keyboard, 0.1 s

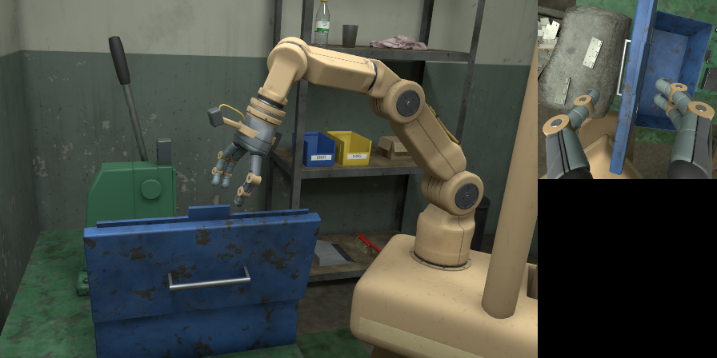R -51 260 751, -38 92 -10, -47 -10 88, 60, tips 0 -38 122, 10 36 123, -10 36 123. Camera 645, 1 30 95, 100 -5 0

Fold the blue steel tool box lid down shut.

> a4 f6
